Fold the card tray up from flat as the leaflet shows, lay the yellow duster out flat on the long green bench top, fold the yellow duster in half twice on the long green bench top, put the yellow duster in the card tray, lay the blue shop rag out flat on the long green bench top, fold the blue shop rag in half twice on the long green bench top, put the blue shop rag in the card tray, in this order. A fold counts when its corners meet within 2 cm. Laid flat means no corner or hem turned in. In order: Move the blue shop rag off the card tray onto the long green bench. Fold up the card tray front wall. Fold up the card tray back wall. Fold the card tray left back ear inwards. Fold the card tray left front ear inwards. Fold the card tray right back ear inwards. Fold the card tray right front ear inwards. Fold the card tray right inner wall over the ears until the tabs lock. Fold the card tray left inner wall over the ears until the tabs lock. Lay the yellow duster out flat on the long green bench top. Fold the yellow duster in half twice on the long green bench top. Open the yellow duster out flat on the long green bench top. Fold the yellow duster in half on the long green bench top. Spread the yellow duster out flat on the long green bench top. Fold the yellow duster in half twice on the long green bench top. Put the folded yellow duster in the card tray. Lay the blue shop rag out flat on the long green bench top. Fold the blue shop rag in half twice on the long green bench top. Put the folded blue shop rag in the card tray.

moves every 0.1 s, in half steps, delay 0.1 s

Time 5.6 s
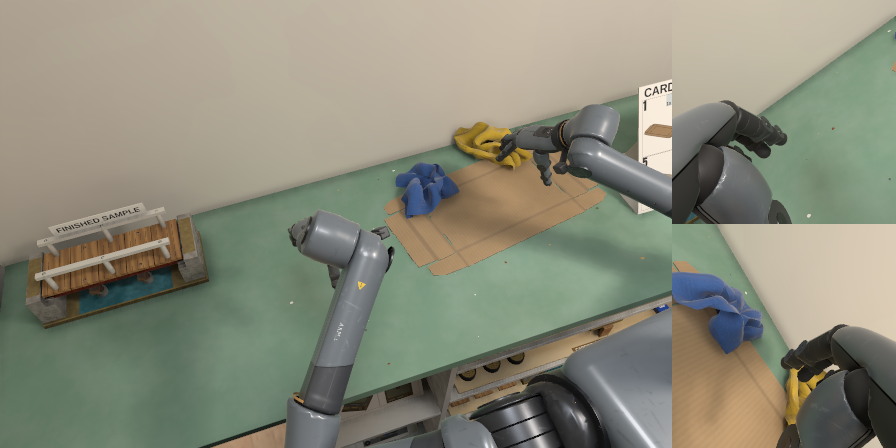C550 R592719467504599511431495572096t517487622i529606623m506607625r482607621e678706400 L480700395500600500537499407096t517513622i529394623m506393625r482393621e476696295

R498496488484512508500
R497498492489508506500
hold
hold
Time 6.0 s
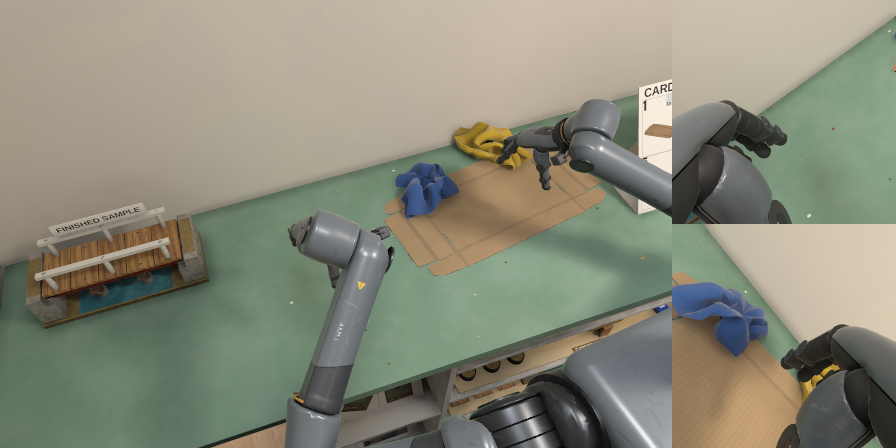C550 R591718464499600500438500578096t517487622i529606623m506607625r482607621e677706401 L480700395500600500537499407096t517513622i529394623m506393625r482393621e477696294

R500498500500500500500
hold
hold
E506503
E528510
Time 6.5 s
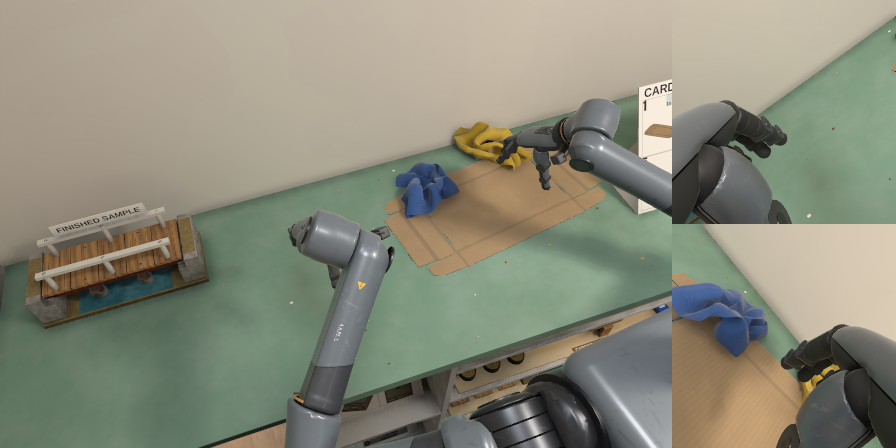C550 R591718464499600500438500578096t517487622i529606623m506607625r482607621e676706401 L480700395500600500537499407096t517513622i529394623m506393625r482393621e477696294

E561521
E593531
E615538
E619540
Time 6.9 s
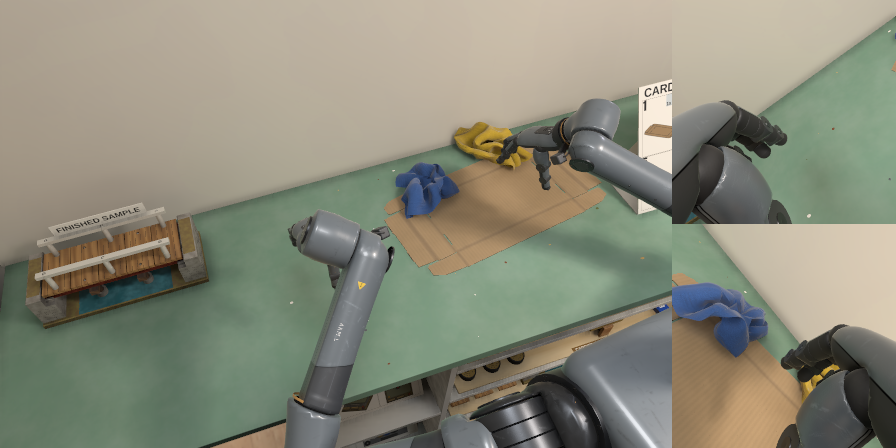C550 R591718464499600500438500578096t517487622i529606623m506607625r482607621e676706401 L480700395500600500537499407096t517513622i529394623m506393625r482393621e477696294

E606535
E575525
hold
R501500498
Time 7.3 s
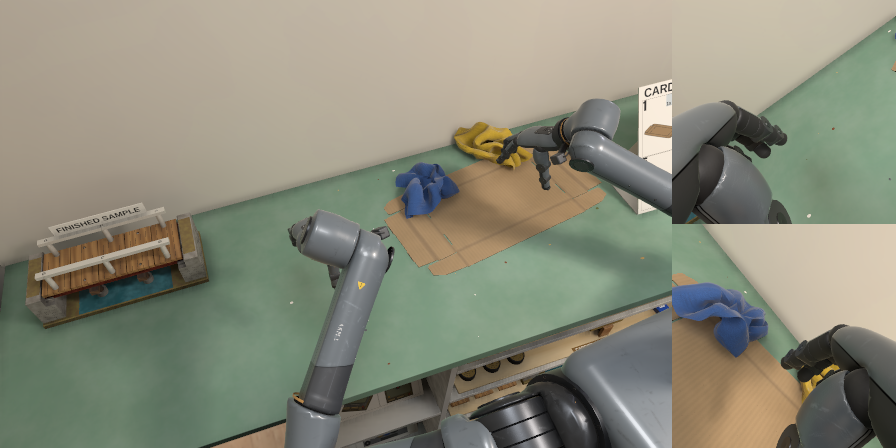C550 R591718464499600500438500578096t517487622i529606623m506607625r482607621e676706401 L480700395500600500537499407096t517513622i529394623m506393625r482393621e477696294

hold
hold
hold
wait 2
R501504503 L511504515500502500500
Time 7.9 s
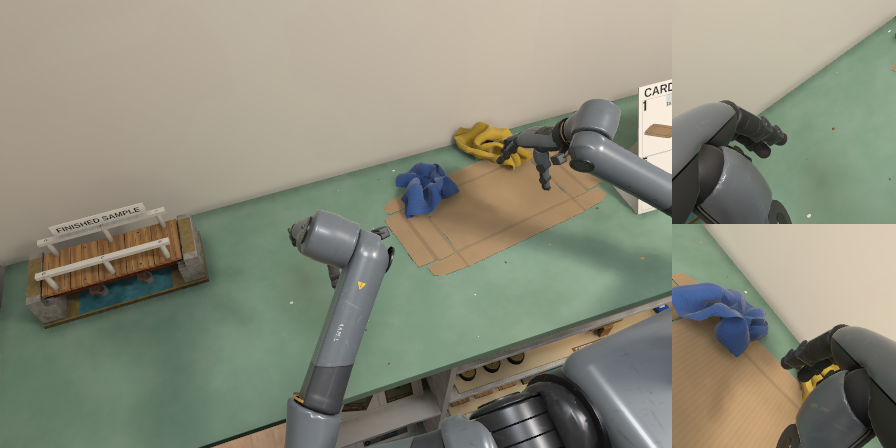C550 R591718464499600500438500578096t517487622i529606623m506607625r482607621e676706401 L480700395500600500537499407096t517513622i529394623m506393625r482393621e477696294

R503508503 L525508534500504500500
R504516506 L536510554500506500500
R503518508 L544512566500508500500
R503520508 L549514570500510500500
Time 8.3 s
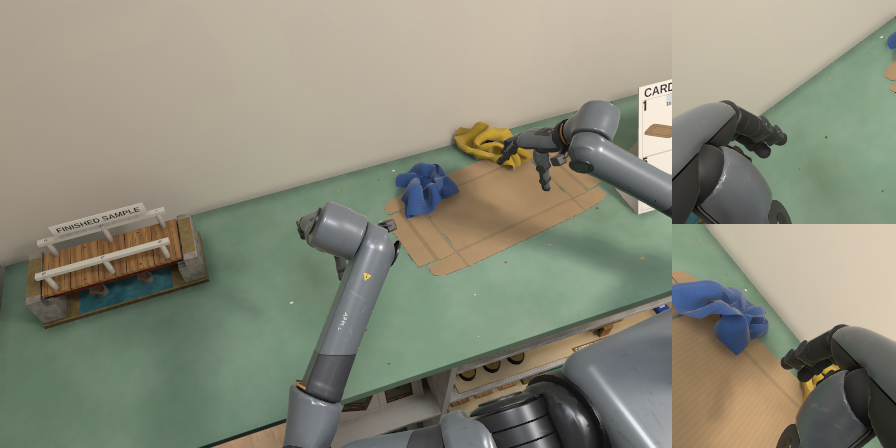C550 R592720465500600500438500578096t517487622i529606623m506607625r482607621e677707400 L485702402500600499535499406096t517513622i529394623m506393625r482393621e476696301

R504520506 L549514570502510501500
R504518506 L549514570503510499500
R503518508 L549514570503510499500
R503518508 L549514570502510501500
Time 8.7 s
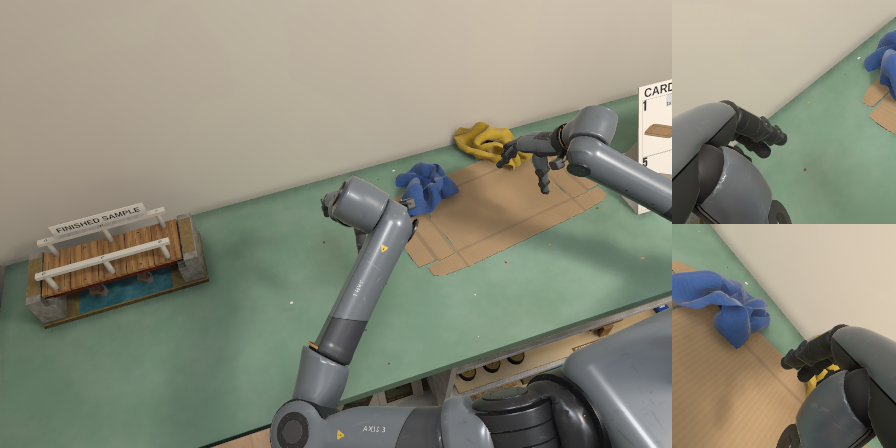C550 R593724466499600500438500578096t517487622i529606623m506607625r482607621e677708399 L495705417500600499528499404096t517513622i529394623m506393625r482393621e477696316

R503518508 L549512570500510500500
R503518508 L547512569500510500500
R504518506 L547512569503510499500
R504518506 L547514569503508499500
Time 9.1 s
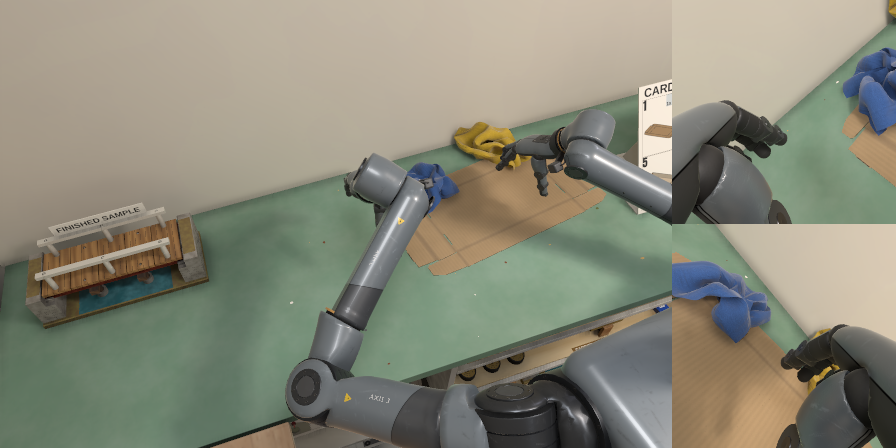C550 R593728468499600500438500578096t517487622i529606623m506607625r482607621e677709398 L505708432500600498521498402096t517513622i529394623m506393625r482393621e482697332

R504516506 L547516569502508501500
R503518508 L548514572502510501500
R503518508 L548512572503510499500
R504518506 L549514570503510499500
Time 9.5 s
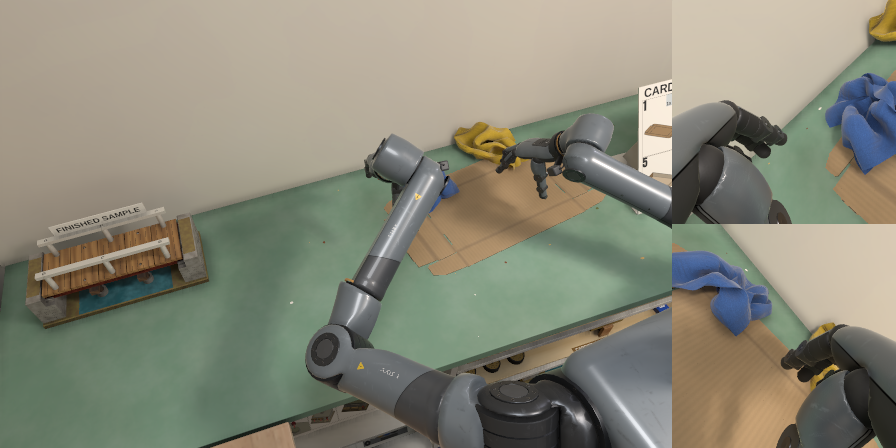C550 R594732470499600500438500578096t517487622i529606623m506607625r482607621e677710398 L516711448500600499514499401096t517513622i529394623m506393625r482393621e490696345

R502518505 L547514569502510501500
R504518506 L547514569502508501500
R503518508 L546516571501508498500
R503518508 L545526569501506498500
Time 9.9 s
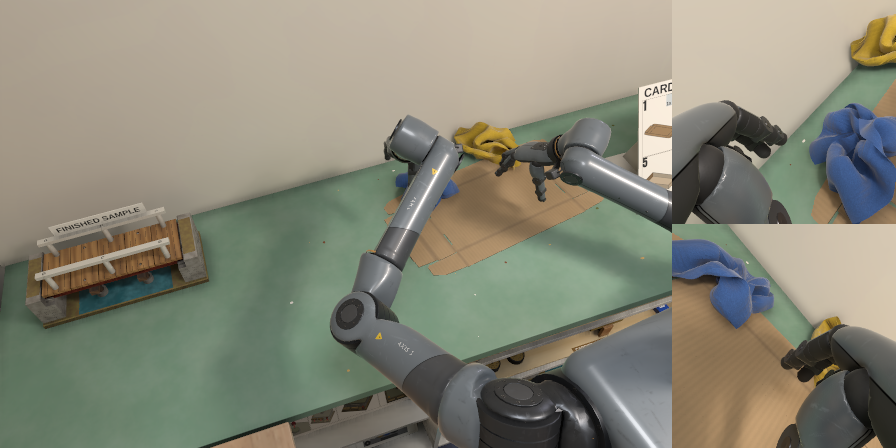C550 R595736471499600500438500578096t517487622i529606623m506607625r482607621e677711397 L526714463499600499507499400096t517513622i529394623m506393625r482393621e500693358

R504518506 L542534565503504499500
R504518506 L538544559
R504518506 L534552553
R504518506 L526566541
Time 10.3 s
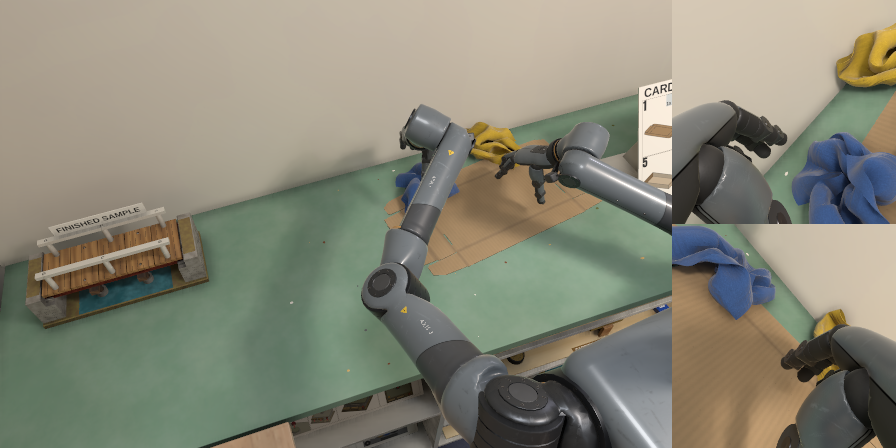C550 R596740473499600499438500578096t517487622i529606623m506607625r482607621e677712396 L535721477500600499503499400096t517513622i529394623m506393625r482393621e513689368

R503518508 L515576526
R501516507 L506576511
R500514504 L501570503
R501510503 L498556499
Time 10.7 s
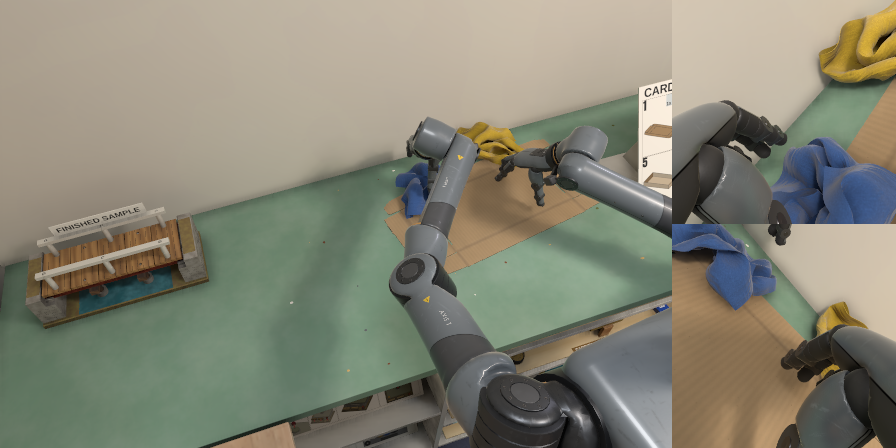C550 R596744474499600499438500578096t517487622i529606623m506607625r482607621e677712396 L539736484500600499503499400096t517513622i529394623m506393625r482393621e524691371

R502508501 L498542499
R502504501 L500522500
hold
hold
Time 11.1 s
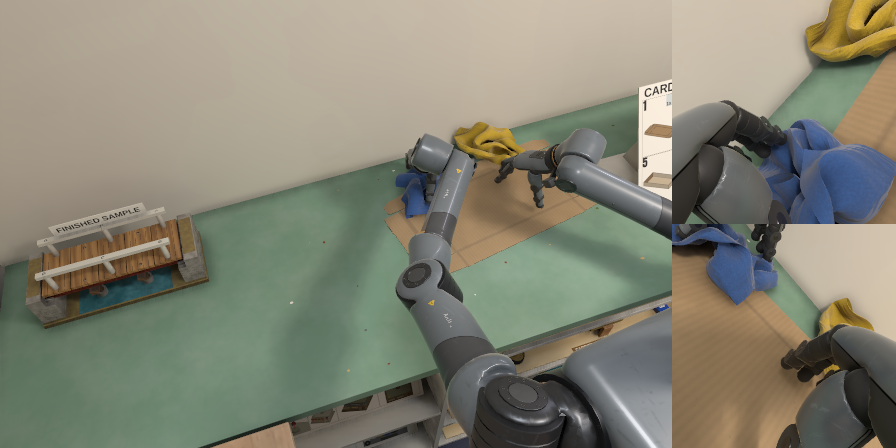C550 R597746475499600500438500578096t517487622i529606623m506607625r482607621e677713395 L539745484500600499503499400096t517513622i529394623m506393625r482393621e526694371

hold
hold
L500502500t500498501i500502501m500503500r500503500
L500504500t500496501i500504501m500505500r500505500
L501504498m500505500r500505500
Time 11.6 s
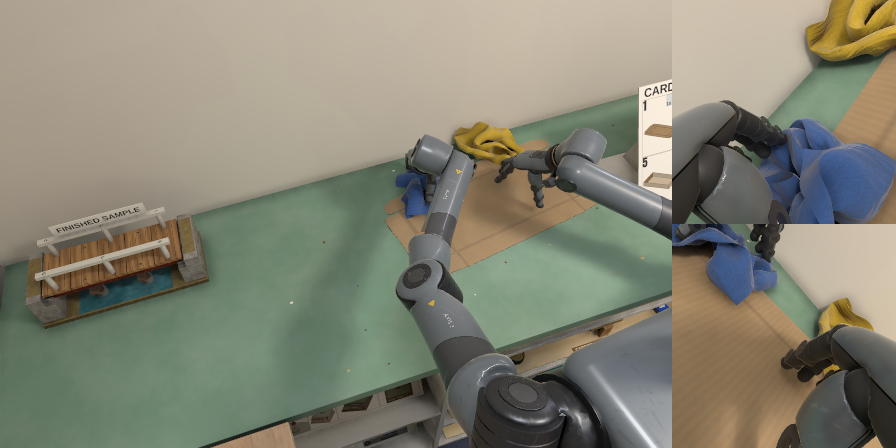C550 R597746475499600500438500578096t517487622i529606623m506607625r482607621e677713395 L539745484500600500504500400096t517512622i529395624m506394625r482395621e526694371

L499504497t500496501i499505501m500505500r500505500
L498504499t500492501i499506500m500505500r500505500
L500504500m500505500r500505500
Li500504500m500505500r500505500
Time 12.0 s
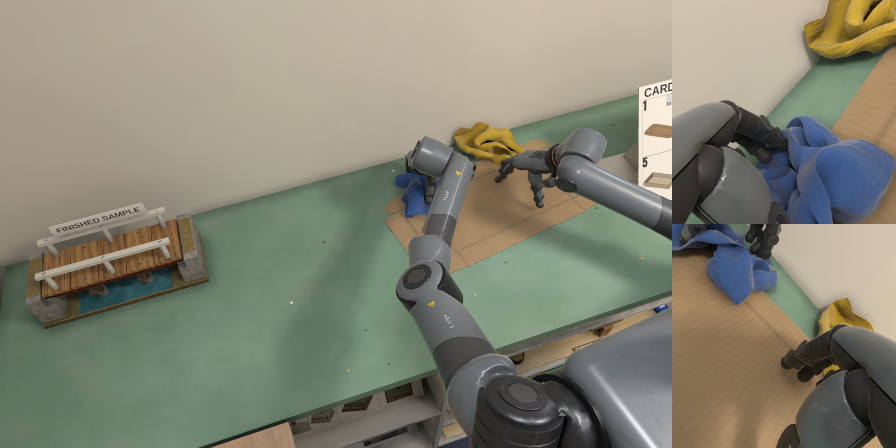C550 R597746475499600500438500578096t517487622i529606623m506607625r482607621e677713395 L539746483500600500504500400086t517504624i528403625m506401625r483401621e526694371

L500502500t500497500i500505500m500505500r500505500
Lt500497500i500505500m500505500r500505500
Lt500497500i500504500m500505500r500505500
Lt500497500i500505500m500505500r500505500
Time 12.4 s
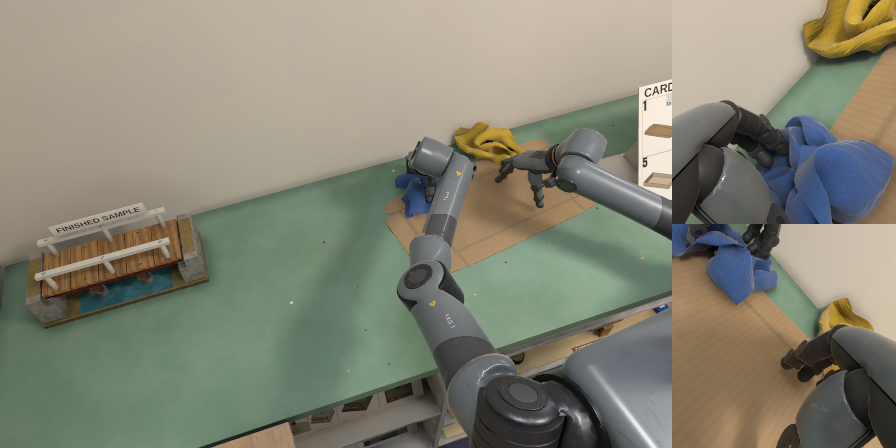C550 R597746475499600500438500578096t517487622i529606623m506607625r482607621e677713395 L539747484500600500503500400075t517500624i528408625m506407624r483407621e527694371

Lt500497500i500505500m500505500r500505500
Lt500497500i500505500m500505500r500505500
Lt499497500i500505500m500505500r500505500
Lt499497500i500505500m500505500r500505500
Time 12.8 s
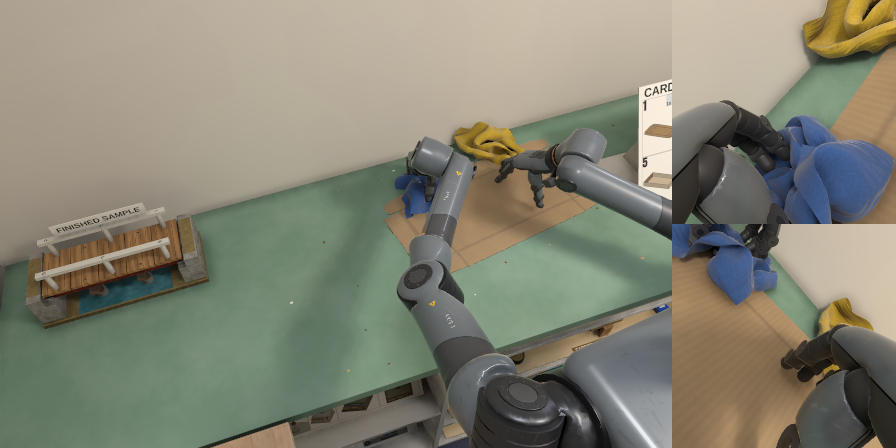C550 R597746475499600500438500578096t517487622i529606623m506607625r482607621e677713395 L539746484500600500503500400066t517496624i527414625m506413624r484413621e527694371

Lt500497500i500505500m500505500r500505500
Lt500497500i500505500m500505500r500505500
Lt500497500i500505500m500505500r500505500
Lt500496500i500505500m500505500r500505500
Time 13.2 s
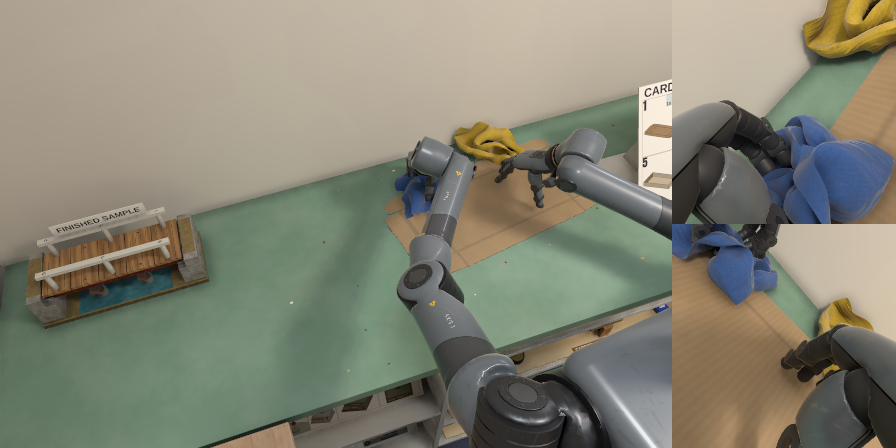C550 R597746475499600500438500578096t517487622i529606623m506607625r482607621e677713395 L539746484500600500504500400057t517493624i527420625m506419625r484419621e527694371

Li500505500m500505500r500505500
Lt500496500i500505500m500505500r500505500
Lt500496500i500505500m500505500r500505500
Lt500496500i500505500m500505500r500505500
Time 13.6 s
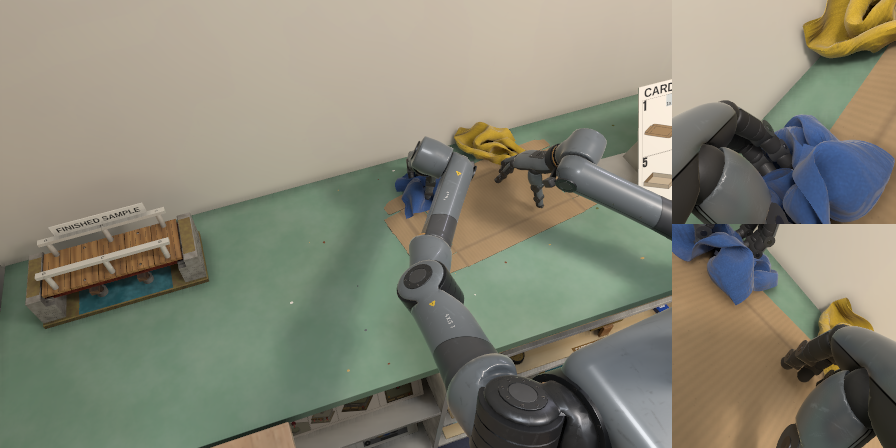C550 R597746475499600500438500578096t517487622i529606623m506607625r482607621e677713395 L539746484500600500504500400047t517489624i526426625m506425625r485425621e527694371

Lt500495500i500505500m500505500r500505500
Lt500495500i500505500m500505500r500505500
Lt500494500i500505500m500505500r500505500
Lt500494500i500505500m500505500r500505500
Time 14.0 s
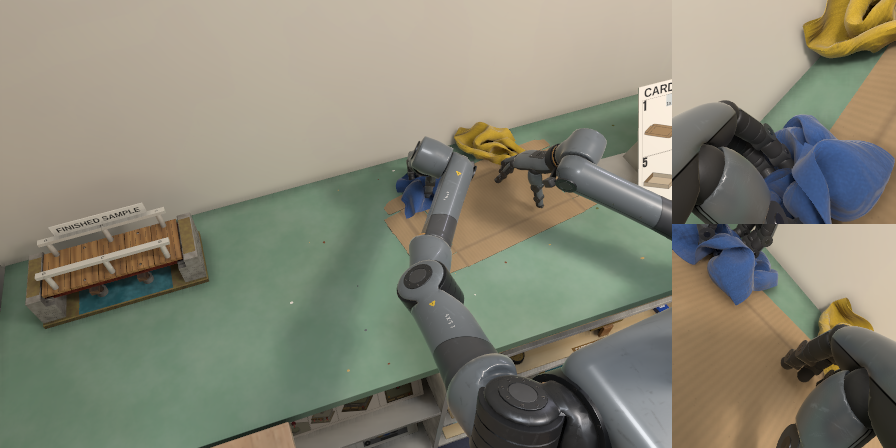C550 R597746475499600500438500578096t517487622i529606623m506607625r482607621e677713395 L539746484500600500504500400036t517484624i525432625m506431625r485431621e527694371

Lt500494500i499505500m500505500r500505500
Lt500494500i499505500m500505500r500505500
Lt500494500i499505500m500505500r500505500
Lt500493500i499506500m500505500r500505500
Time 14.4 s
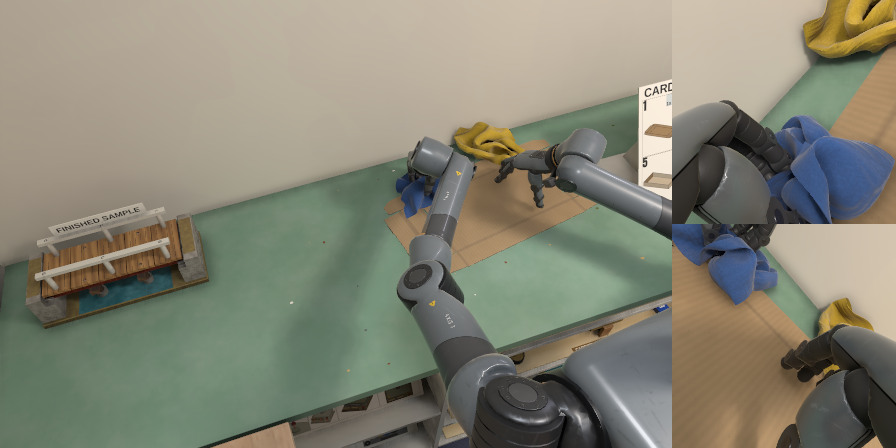C550 R597746475499600500438500578096t517487622i529606623m506607625r482607621e677713395 L539746484500600500504500400023t517477624i525438625m506437625r486437621e527694371

Lt500493500i499506500m500505500r500505500
Lt500493500i499506500m500505500r500505500
Lt500493500i499506500m500505500r500505500
Lt500493500i499507500m500506500r500505500
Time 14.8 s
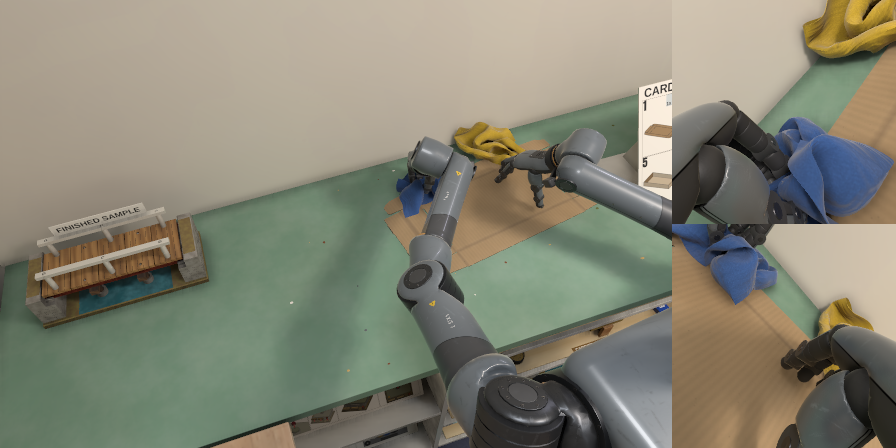C550 R597746475499600500438500578096t517487622i529606623m506607625r482607621e677713395 L539746484500600500504500400009t517469624i524444625m506443625r487443621e527694371

Lt500493500i499507499m500506500r500506500
Lt500492499m500506499r501506500
Lt500494499i500504499m500502499r501506500
Lt501483495i499510497m500505498
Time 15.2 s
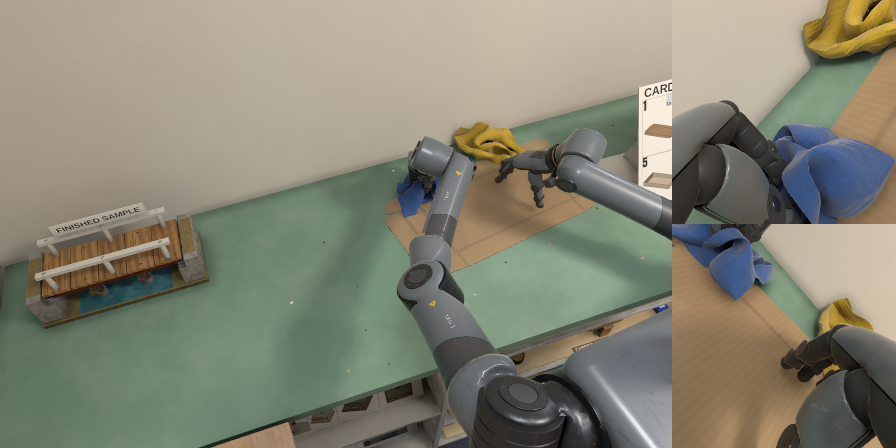C550 R597746475499600500438500578096t517487622i529606623m506607625r482607621e677713395 L539746483500600500503500400004t516468625i524448625m506448626r487449622e527694371

Lt503473490i499515494m500507496r500503499
Lt504467486i498519491m500509495
hold
hold
hold
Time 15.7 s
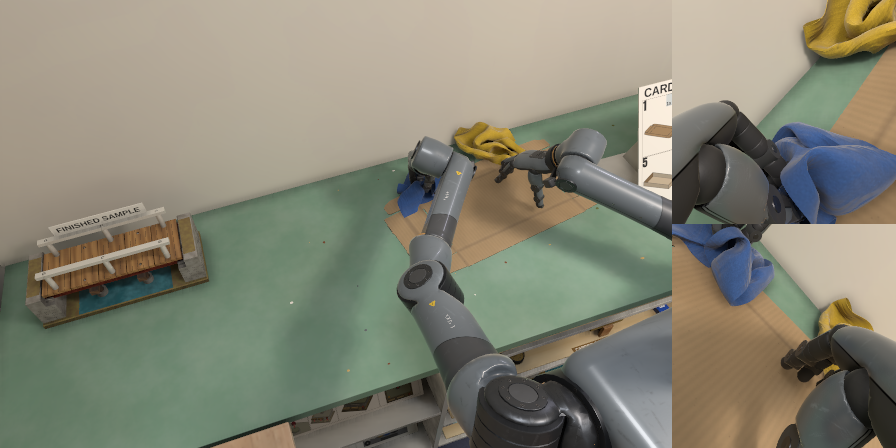C550 R597746475499600500438500578096t517487622i529606623m506607625r482607621e677713395 L539746483500600500503500400001t517466625i524448625m506448625r487450622e526694371

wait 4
L498488499
L496472498e481490499
L494456498
L493446495
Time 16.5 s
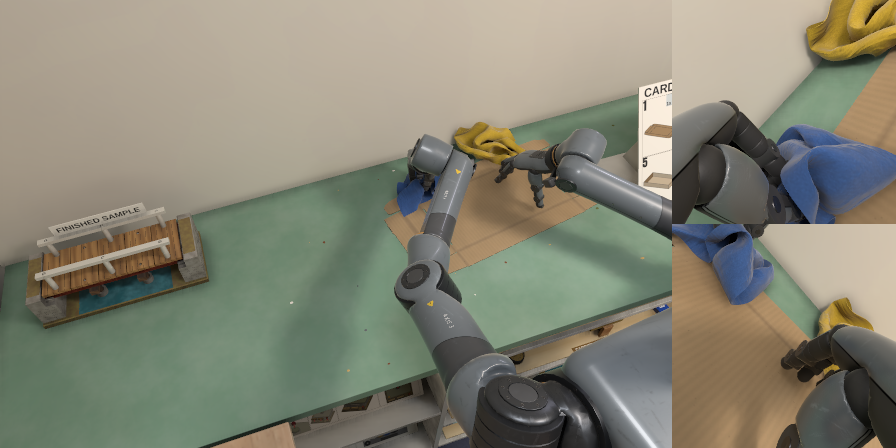C550 R597746475499600500438500578096t517487622i529606623m506607625r482607621e677713395 L539744483500600500504500400001t517466625i524448625m506448625r487450622e525693371

L492442494
L485444494500498500500
L478450491500496500500
L467456486500492500500
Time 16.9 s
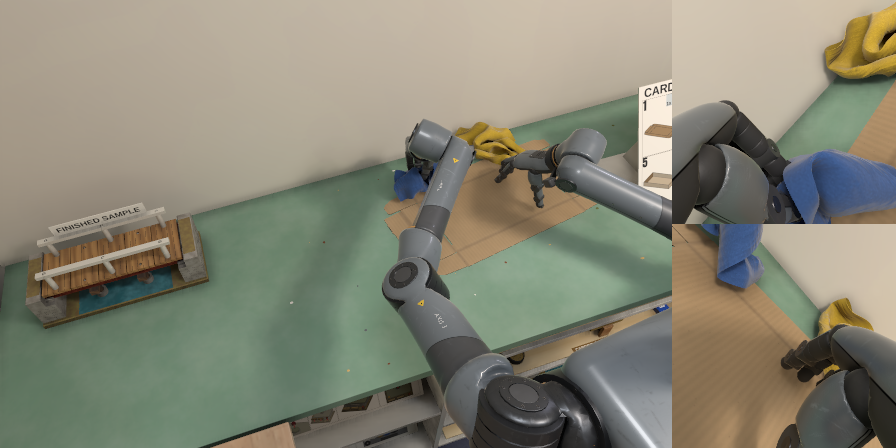C550 R597746475499600500438500578096t517487622i529606623m506607625r482607621e677713395 L537732482500600500504500400001t517466625i524448625m506448625r487450622e520691370

L458464482498490499500
L454472481498490499500
L456478482500490500500
L459482483499490502500
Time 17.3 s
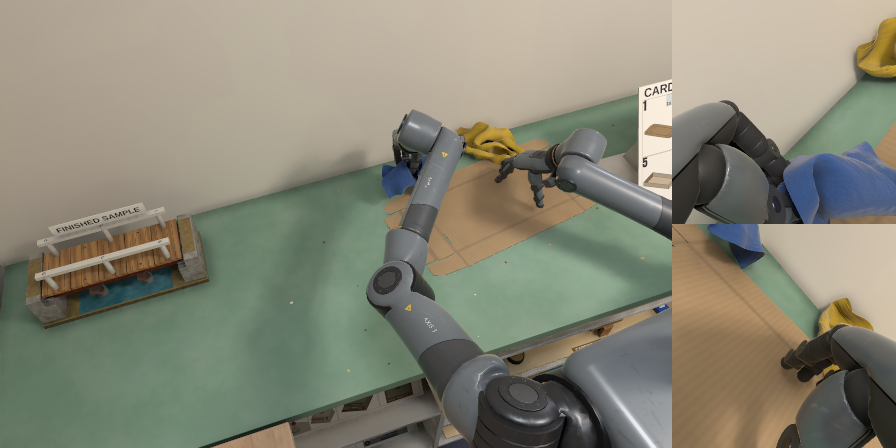C550 R597746475499600500438500578096t517487622i529606623m506607625r482607621e677713395 L528724479501600500511500401001t517466625i524448625m506448625r487450622e513690367

L467484486500492500500
L478488491500494500500
L489494495
L496498498
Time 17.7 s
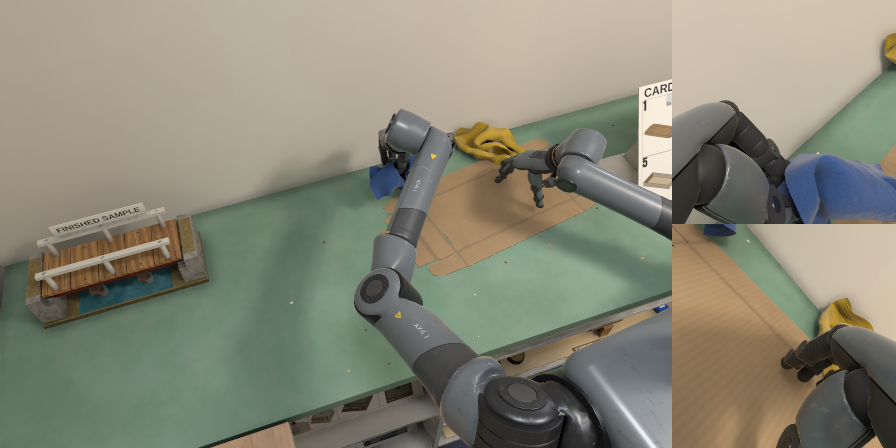C550 R597746475499600500438500578096t517487622i529606623m506607625r482607621e677713395 L521721476500600500517500401001t517466625i524448625m506448625r487450622e508690365

hold
hold
hold
hold
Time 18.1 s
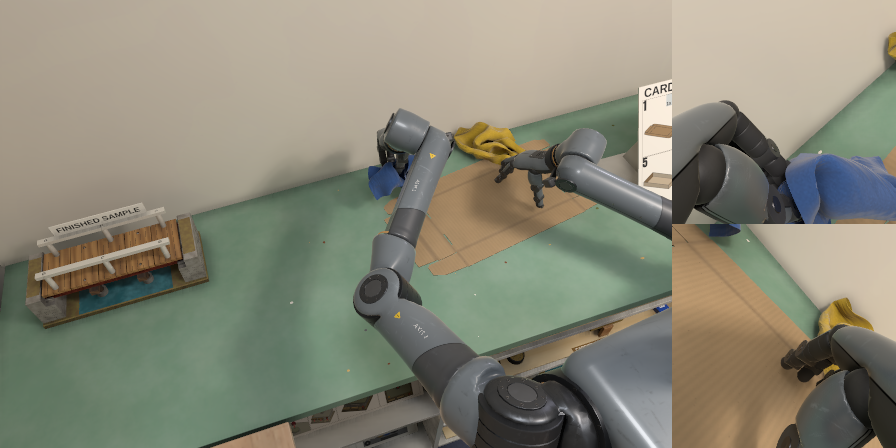C550 R597746475499600500438500578096t517487622i529606623m506607625r482607621e677713395 L521720476500600500517500401001t517466625i524448625m506448625r487450622e508690365

hold
hold
hold
hold
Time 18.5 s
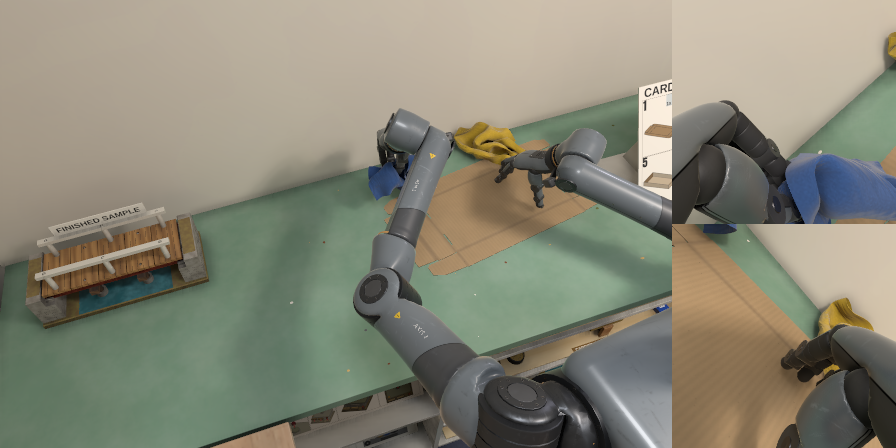C550 R597746475499600500438500578096t517487622i529606623m506607625r482607621e677713395 L521720476500600500517500401001t517466625i524448625m506448625r487450622e508690365

hold
L483500493500498500500
L462500487500496500500
L440502482498492499500e469498481
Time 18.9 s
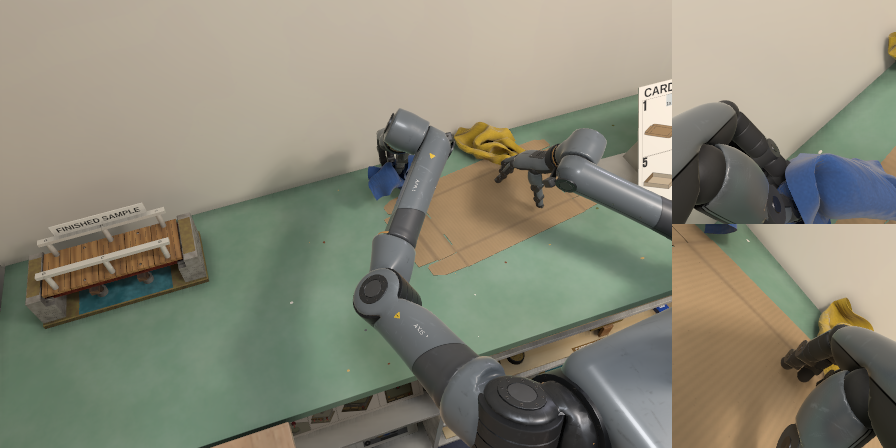C550 R597746475499600500438500578096t517487622i529606623m506607625r482607621e677713395 L520720475500600500518500402001t517466625i524448625m506448625r487450622e508690364

Re503494503 L429502477498492499500
L423502477500492500500
L423500477500490500500
L425502478500490500500
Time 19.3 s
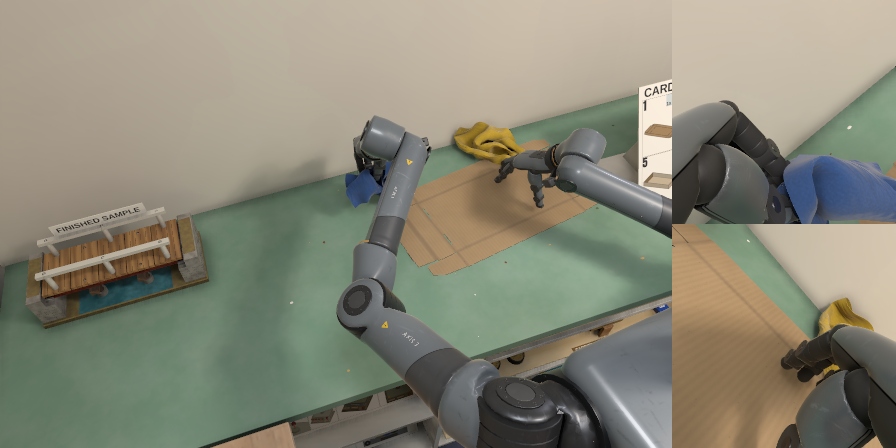C550 R597746475499600500438500578096t517487622i529606623m506607625r482607621e677712396 L505721471500600499523499403001t517466625i524448625m506448625r487450622e501690360

L427502478500492500500
L425502477500492500500
L424502475500490500500
L426502476500490500500t504469487
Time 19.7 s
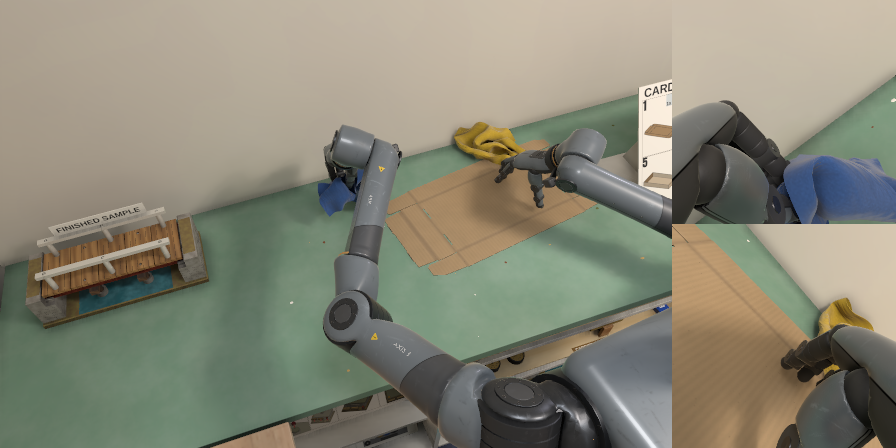C550 R597746475499600500438500578096t517487622i529606623m506607625r482607621e677712396 L489721466500600500530499405001t516466625i524448625m506448625r487450622e495691355

L426504476500490500500
L428514476500492500500
L430526475499492502500
L436538476499492502500
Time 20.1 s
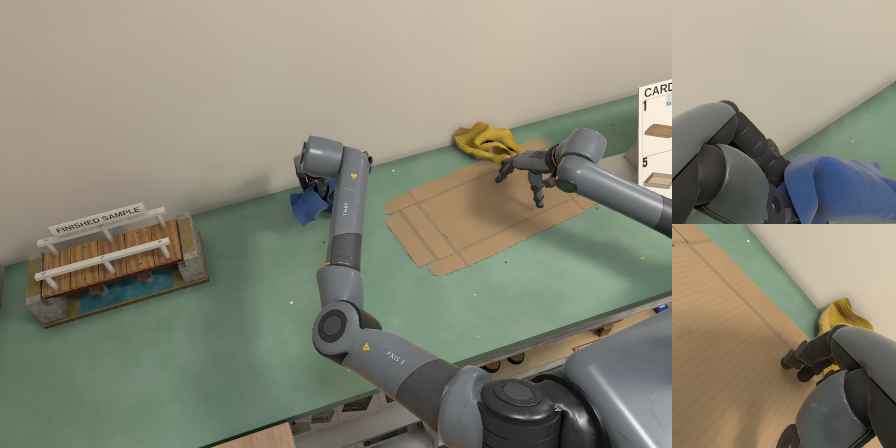C550 R597746475499600500438500578096t517487622i529606623m506607625r482607621e677712396 L473723461501600500536499407001t516466625i524448625m506448625r487450622e491691350

L445548477500492500500
L448554479500494500500
L448556479500494500500
L454548481502494501500
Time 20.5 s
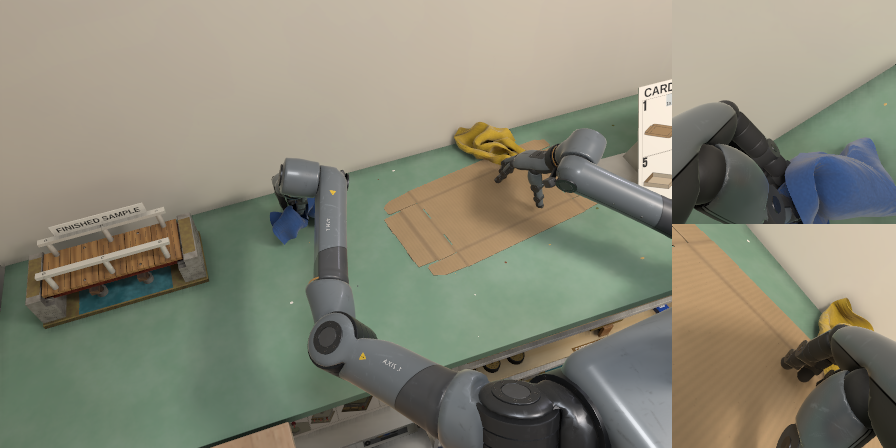C550 R597746475499600500438500578096t517487622i529606623m506607625r482607621e677712396 L460733456500600499541499409001t516466625i524448625m506448625r487450622e490694347

L459544483500494500500e495504491
L469534487500496500500
L476522490
L490512494500498500500
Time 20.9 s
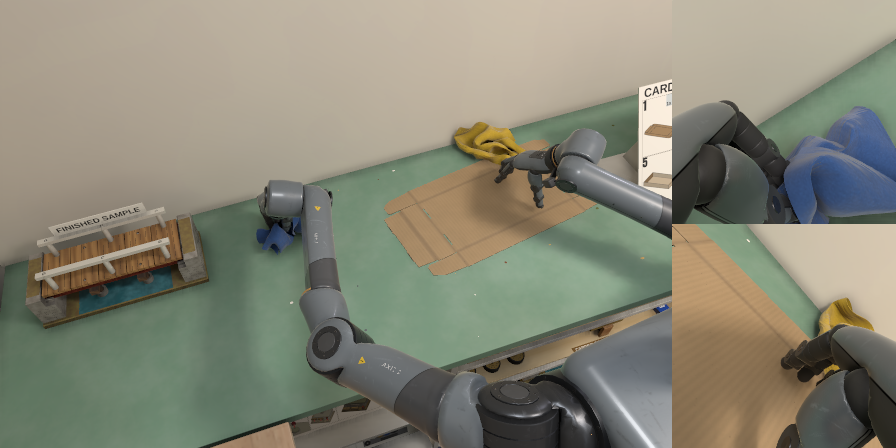C550 R597746475499600500438500578096t517487622i529606623m506607625r482607621e677713396 L451742452501600499545499411001t516466625i524448625m506448625r487450622e489695345

L499504497
hold
hold
L500500500i498518492m500508496r500502499
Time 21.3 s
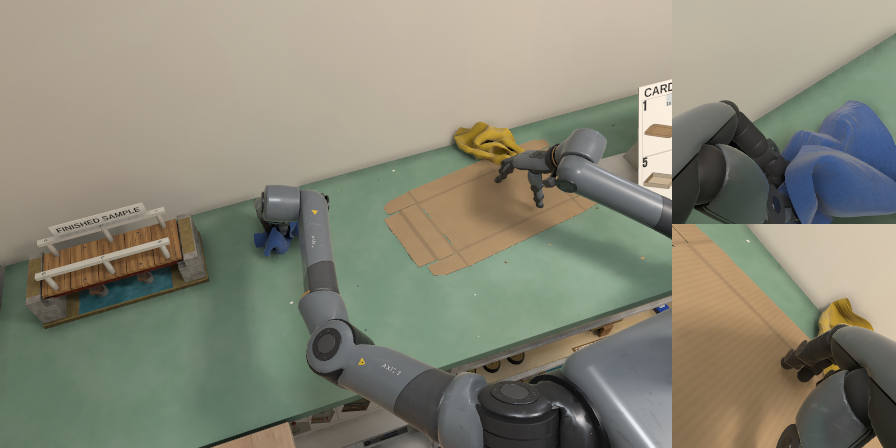C550 R597746475499600500438500578096t517487622i529606623m506607625r482607621e677712396 L450744452501600499545499411001t516466625i524448625m506448625r487450622e489695345

Lt502483494i500506498m500497499r499491501
Lt501510500i502480502m500479501r498472502
Lt501530500i503468501m500463500r497462500
Lt501536499i503466499m500467499r497471498
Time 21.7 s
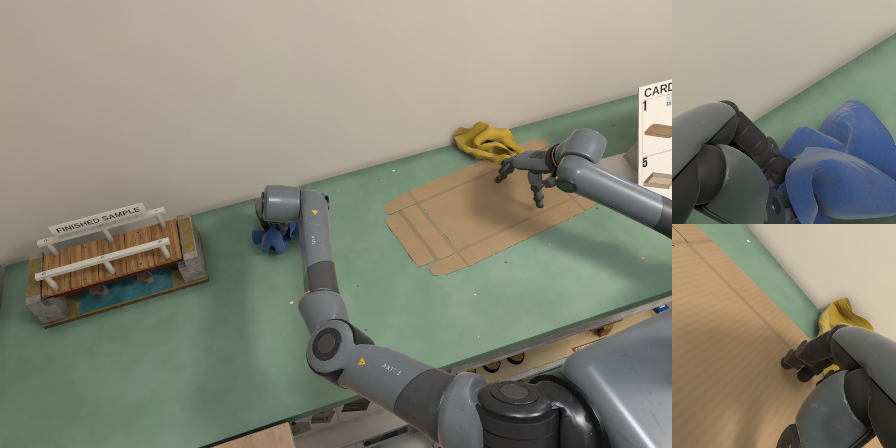C550 R597746475499600500438500578096t517487622i529606623m506607625r482607621e677712396 L450744452501600499545499411012t517467624i525440627m506437626r486433624e489695345

Lt500526499i502479498m500480499r499486498
Lt500510499i501489498m500492499r499493498
hold
hold
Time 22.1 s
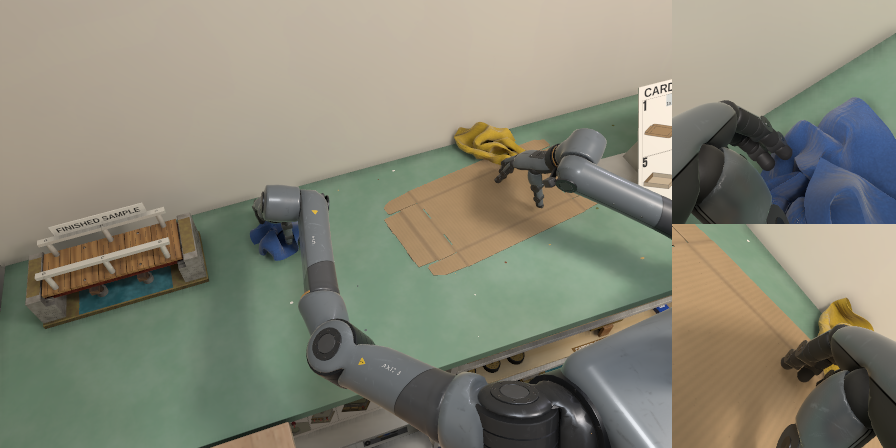C550 R597746475499600500438500578096t517487622i529606623m506607625r482607621e677712396 L450744452501600499545499411072t517498624i527411625m506409625r484410622e489695345

hold
hold
L501480498
L502460496
L500440494
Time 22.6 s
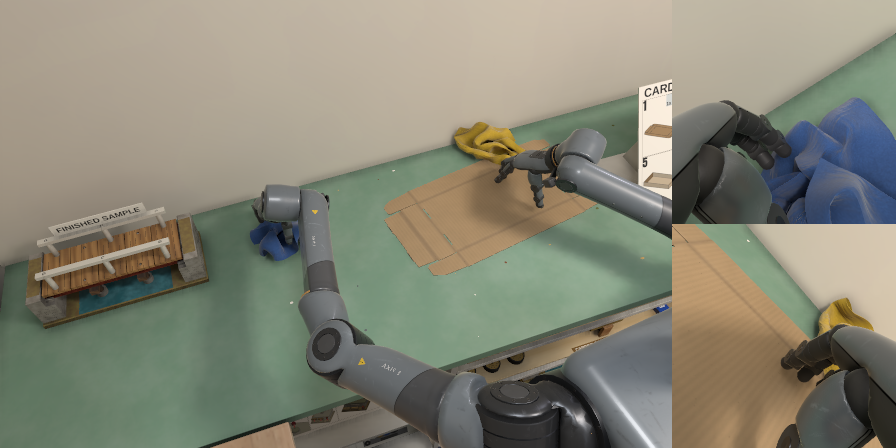C550 R597746475499600500438500578096t517487622i529606623m506607625r482607621e677712396 L450743451501600499545499411073t517498624i528409625m506408625r483409621e489695345

L502426490
L506420485500502500500
L511424479500506500500
L519440460500514500500
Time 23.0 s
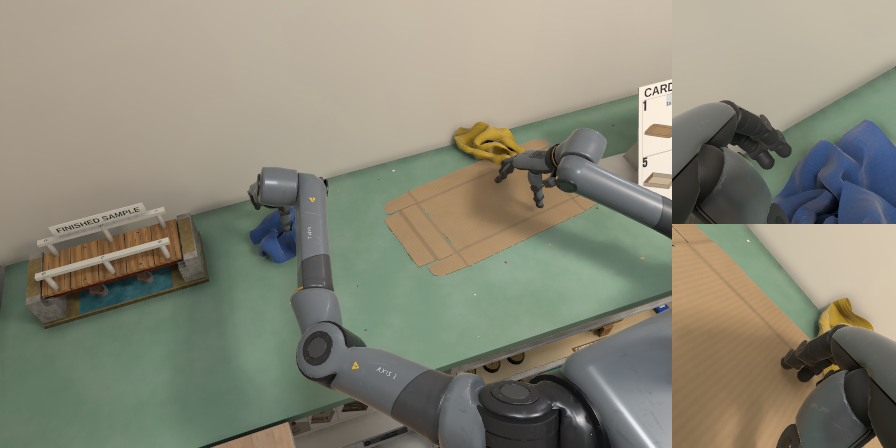C550 R597746475499600500438500578096t517487622i529606623m506607625r482607621e677712396 L451728450500600500545500411073t517498624i528409625m506408625r483408621e485691342

L527454444500520500500
L532468433498524499500
L534474428498528499500
L536478428499528497500
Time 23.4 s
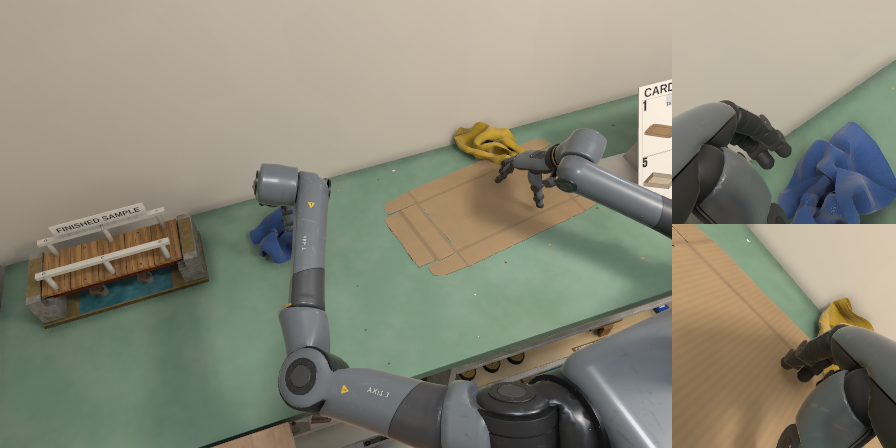C550 R597746475499600500438500578096t517487622i529606623m506607625r482607621e677712396 L456717439499600500533500406073t517498624i528409625m506408625r483408621e479691330

L535480430499528497500e481488427
L531482435498526499500
L529484441498522499500
L524488454499518497500
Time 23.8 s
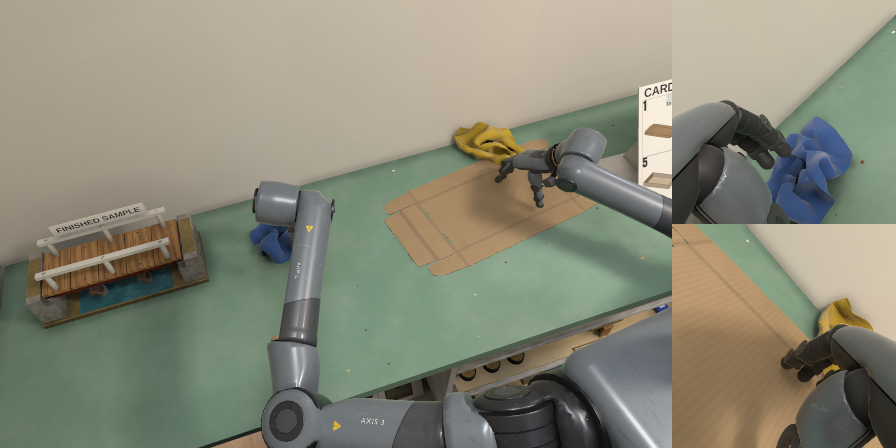C550 R597746475499600500438500578096t517487622i529606623m506607625r482607621e677712396 L463712424499600500513500401073t517498624i528409625m506408625r483408621e474689314

L516490468499514497500
L507496483
hold
hold
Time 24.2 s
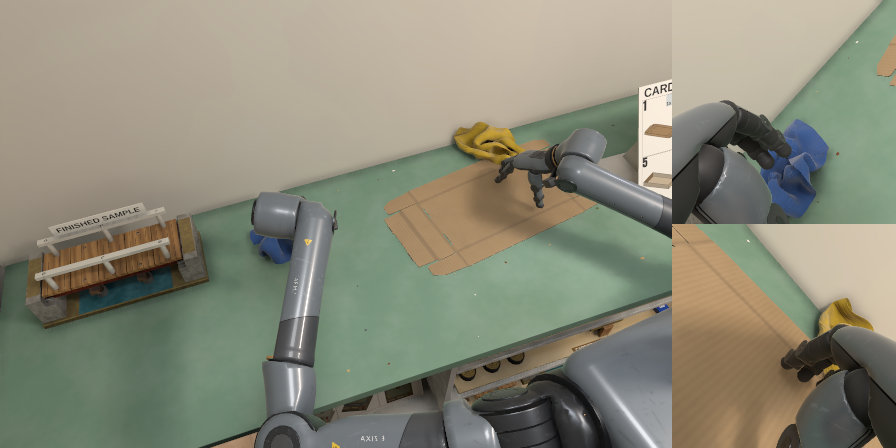C550 R597746475499600500438500578096t517487622i529606623m506607625r482607621e677712396 L467710416500600500503500400073t517498624i528409625m506408625r483408621e473687307

hold
hold
R500502500
R500506500
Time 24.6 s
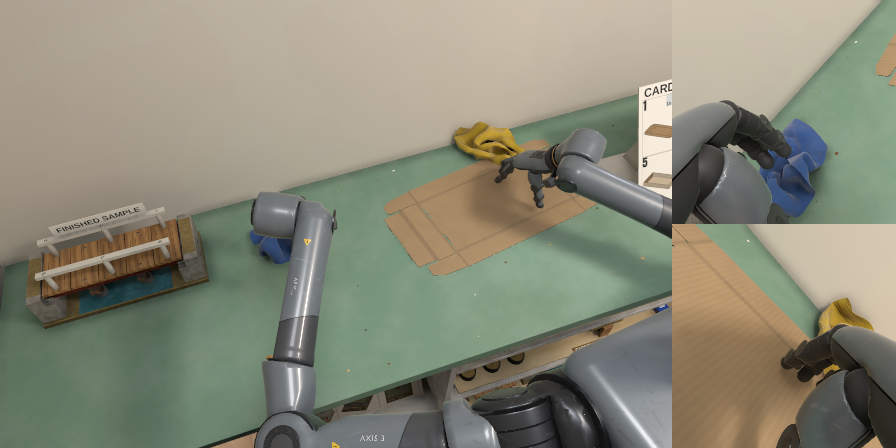C550 R597746475499600500438500578096t517487622i529606623m506607625r482607621e677712396 L467710417500600500503500400073t517498624i528409625m506408625r483408621e473687307

R500508500
R500508500
R501508498
R501508498
